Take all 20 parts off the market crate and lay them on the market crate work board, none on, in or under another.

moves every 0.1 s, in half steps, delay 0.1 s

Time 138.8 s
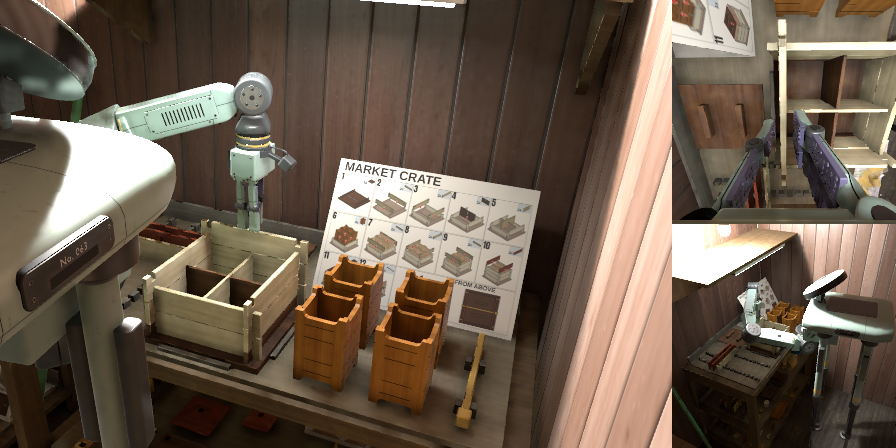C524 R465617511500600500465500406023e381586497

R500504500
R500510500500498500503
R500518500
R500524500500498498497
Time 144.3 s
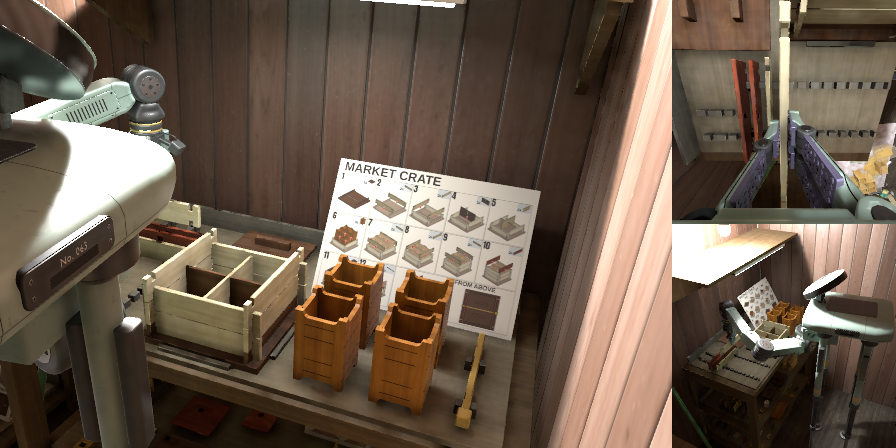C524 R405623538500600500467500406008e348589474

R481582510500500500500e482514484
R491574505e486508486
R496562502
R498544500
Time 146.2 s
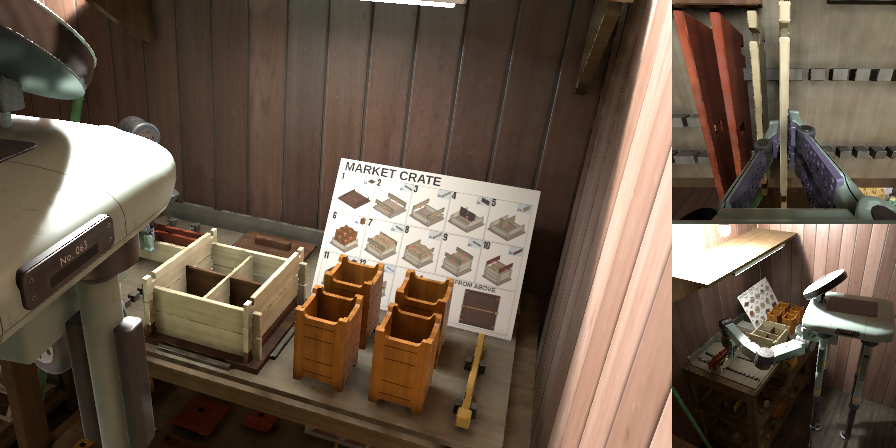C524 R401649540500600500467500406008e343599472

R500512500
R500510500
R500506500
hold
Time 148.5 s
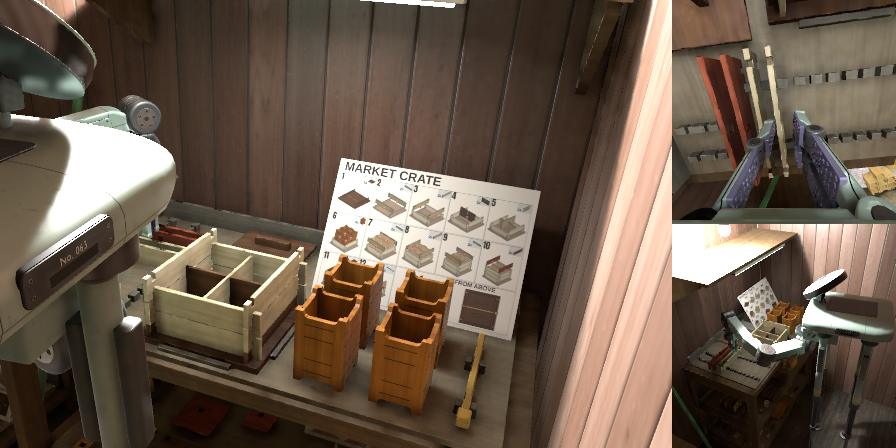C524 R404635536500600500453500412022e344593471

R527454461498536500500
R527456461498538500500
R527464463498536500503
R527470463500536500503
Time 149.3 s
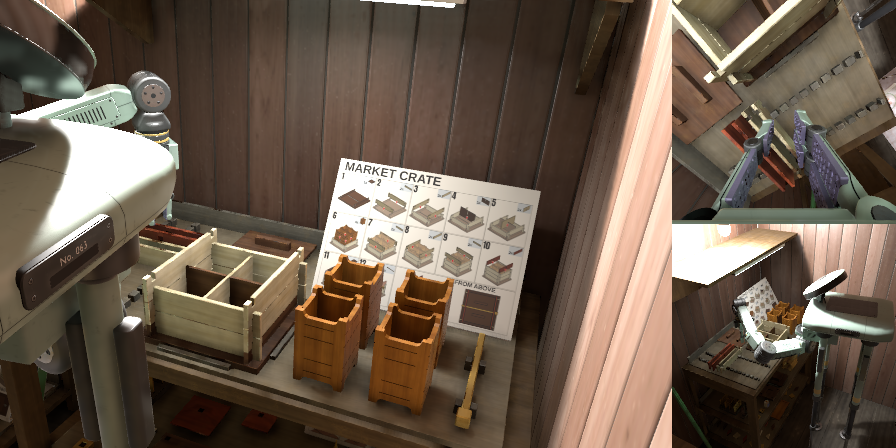C524 R415621520500600500415500447025e345590471

R524496465500536500500e503480492
R524494467500536500500e504498504
R524496469498536500500e505508511
R524498467498536500500
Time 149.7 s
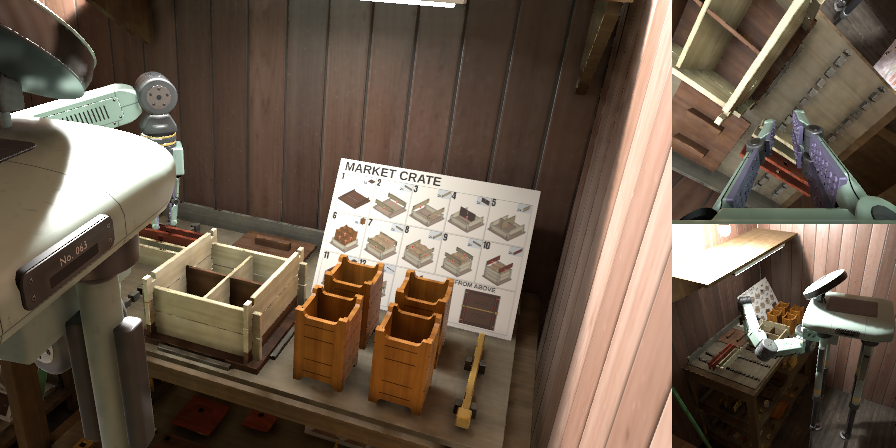C524 R421620513500600501404500471022e346586470

R522496466498536500500
R522496466500536500500
R524496467500536500500
R526496467500534500500e508488503
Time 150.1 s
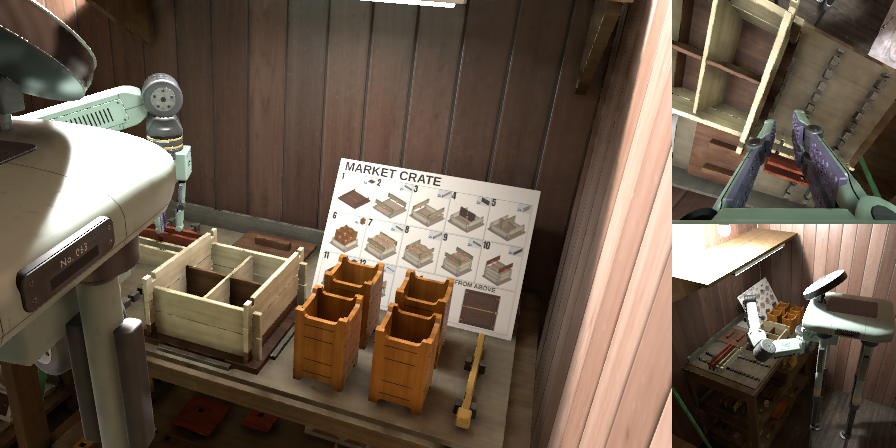C524 R426619506500600500400500497022e347588472

R524496467498534500500e507474493
R522498466498534500500e506482497
R519504472498528500500
R516510480500522498500
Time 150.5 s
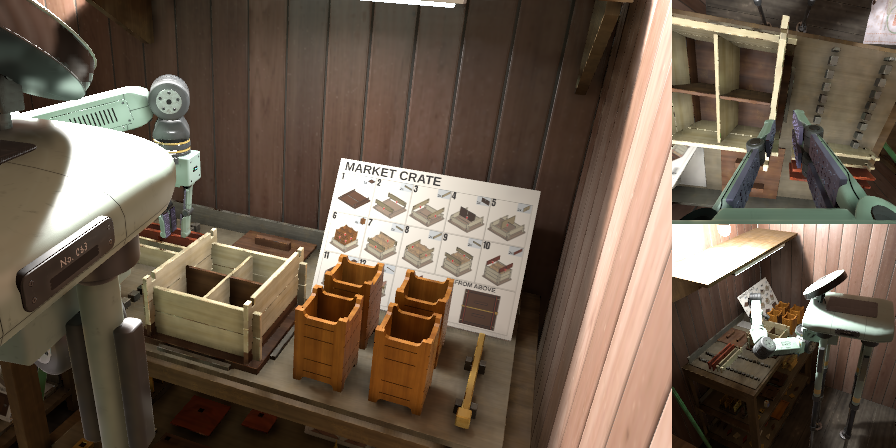C524 R432618498500600500403500525022e349585473

R510516487500514498500
R505518493500508500500
R502516498
R502512500
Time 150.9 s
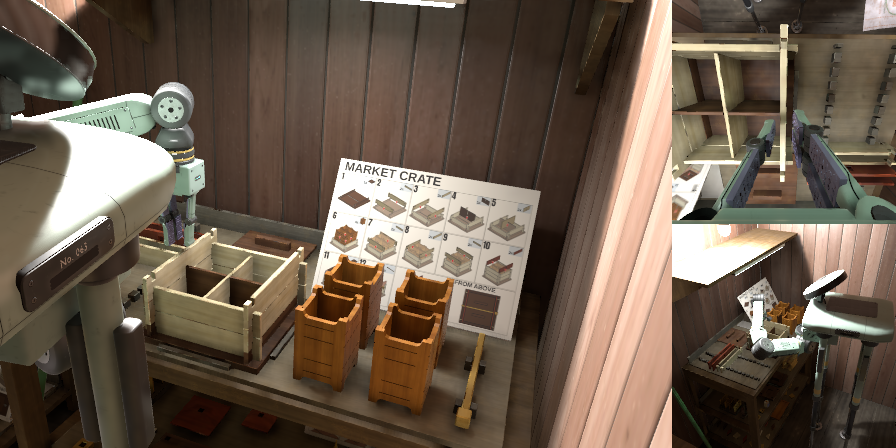C524 R433621495500600500406500534022e349588474

R500506500
hold
hold
R500506500
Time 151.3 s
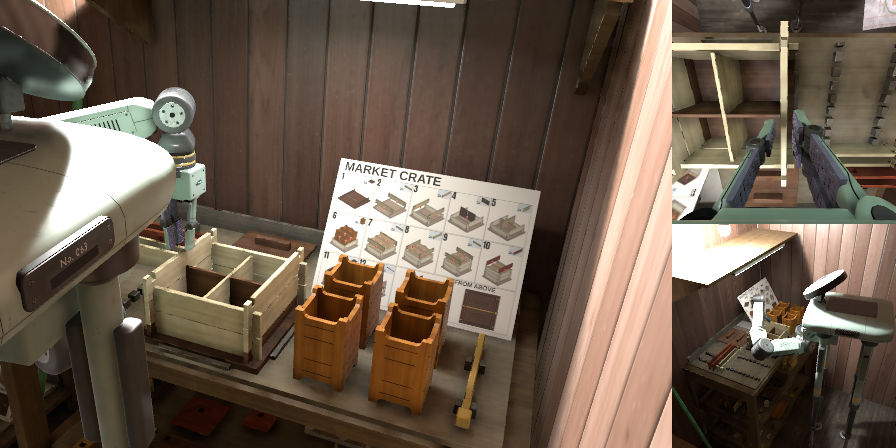C524 R434623495500600500406500534022e349588475

R500512500
R500520500
R500524500
R500526500
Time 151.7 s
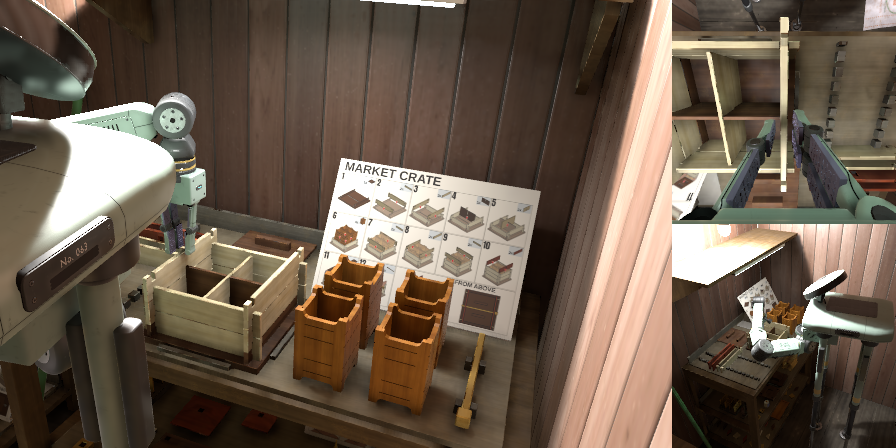C524 R434626495500600500406500534022e349589475

R500526500
R500522500
R500514500
R500506500
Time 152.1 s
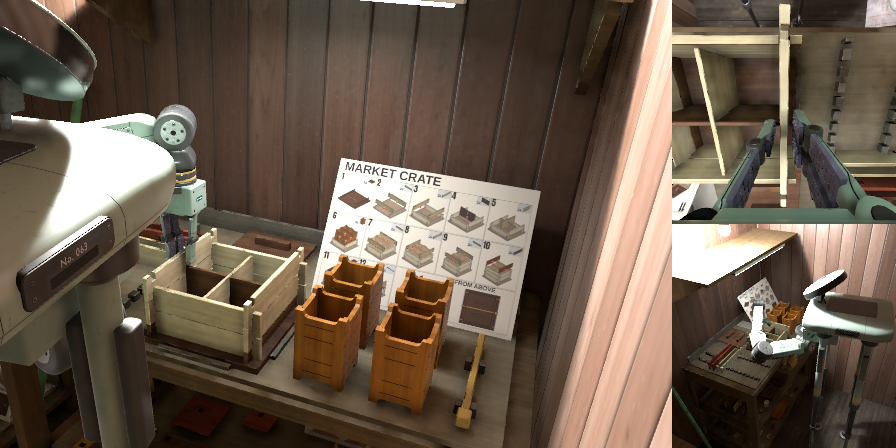C524 R434631495500600500406500534022e348592476

R500502500
hold
hold
R500500500500500500478
hold
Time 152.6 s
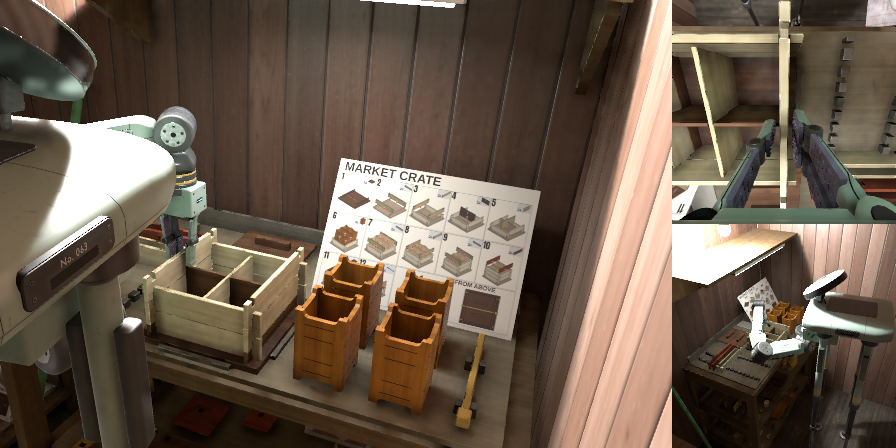C524 R434631495500600500406500534021e348593476

hold
hold
hold
hold
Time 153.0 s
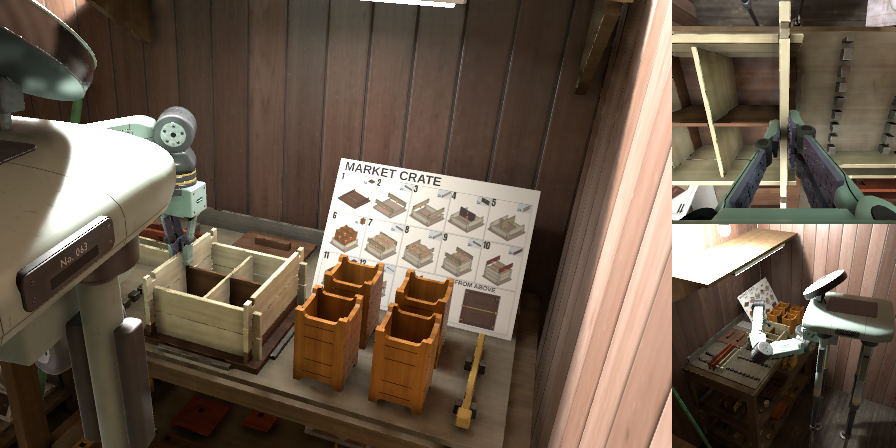C524 R434631495500600500406500534009e348593476

hold
hold
hold
hold
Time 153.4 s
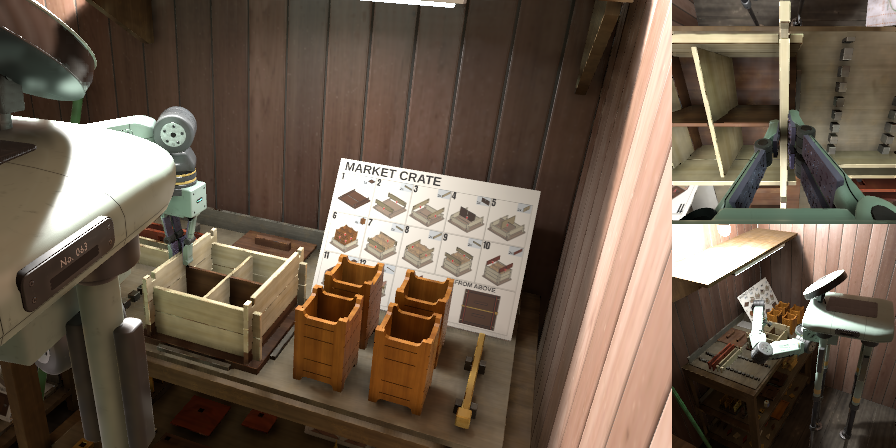C524 R434631495500600500406500534008e348593476

R500496500
R500492500
R500488500
R500486500
R500484500
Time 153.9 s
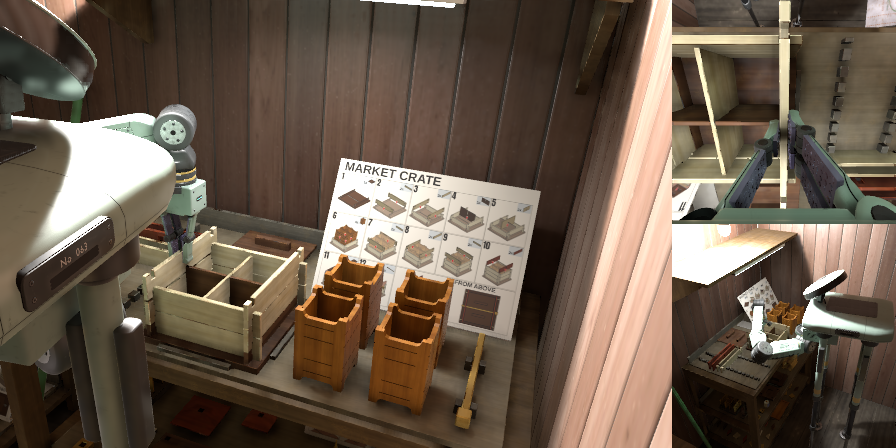C524 R434630495500600500406500534008e348592476

R500482500e502486496
R500482500e503486494
R500484500
R500488500
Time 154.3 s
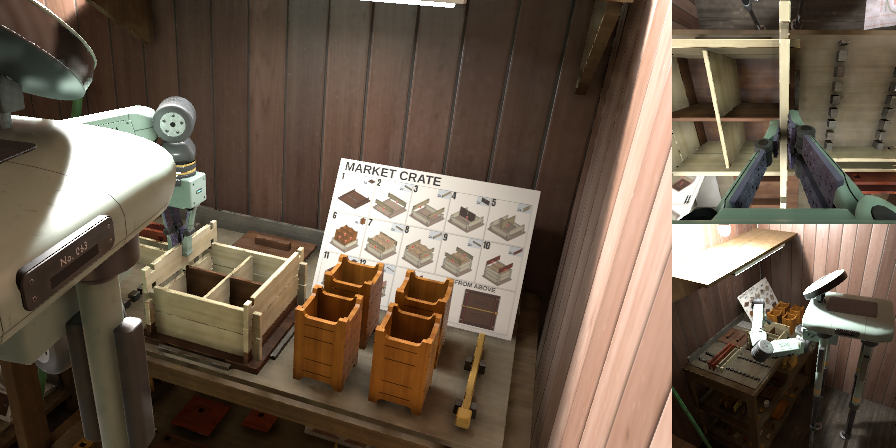C524 R434626495500600500406500534008e348590475

R500490500
R500494500
hold
hold
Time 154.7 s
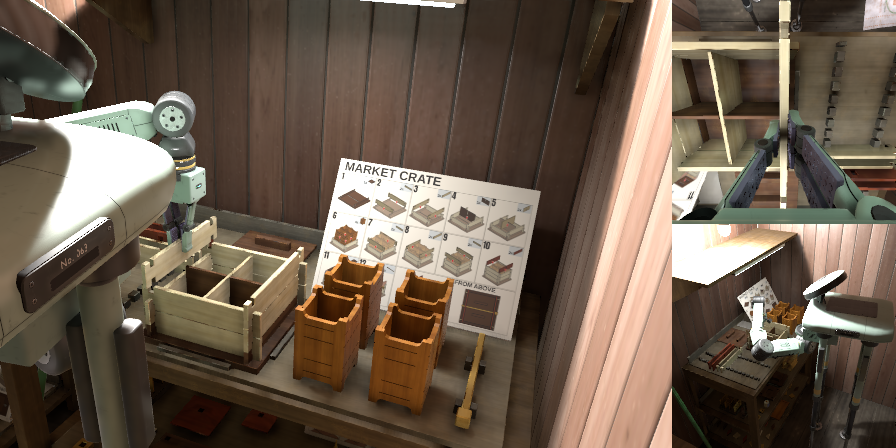C524 R434624495500600500406500534008e349589475

hold
R500496500
R500490500
R498486504500496500500
R493484507498492500500
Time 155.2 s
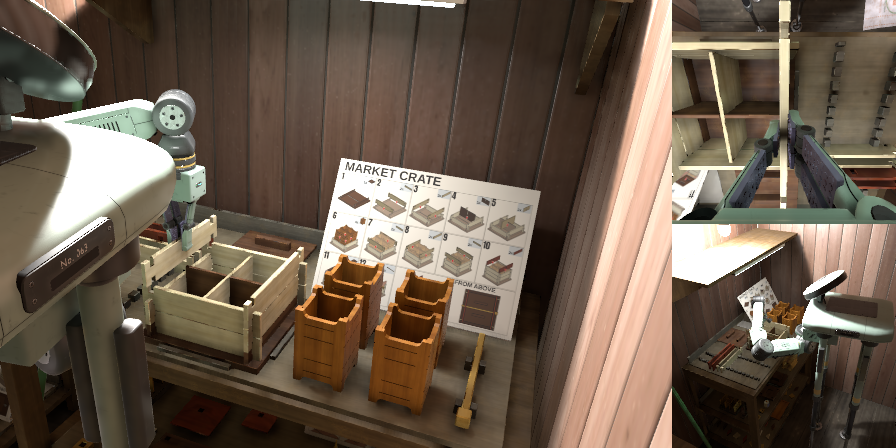C524 R434623495500600500406500534008e349589475

R486484512498484500500
R482486518500478500500
R477492523502472500500
R475496527502468500500
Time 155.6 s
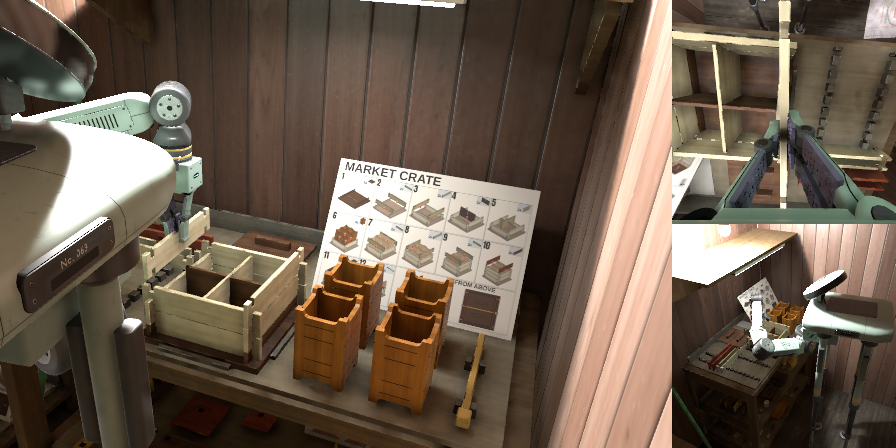C524 R431620498500600499403500524008e348587473

R475498527500466500500
R472498529500464500500e491484477
R472498529500464500500
R473498527500466500500
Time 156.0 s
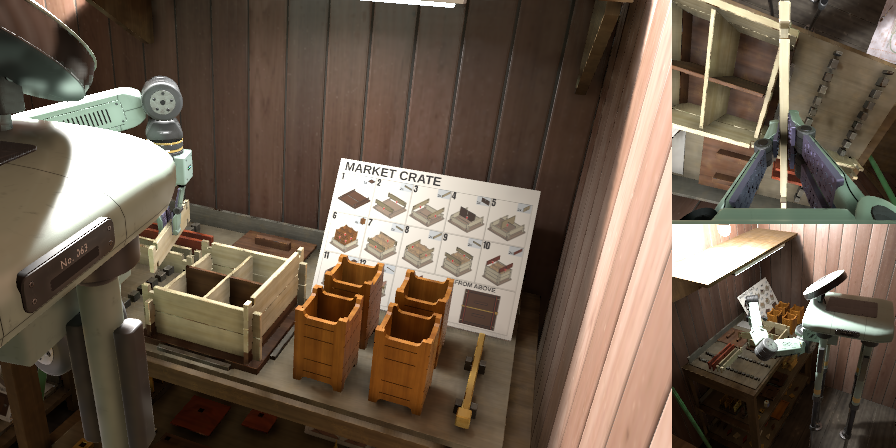C524 R426620504500600500400500500008e346585468

R475498527502466500500
R472498529502466500500
R472498529500464500500
R472498529500464500500
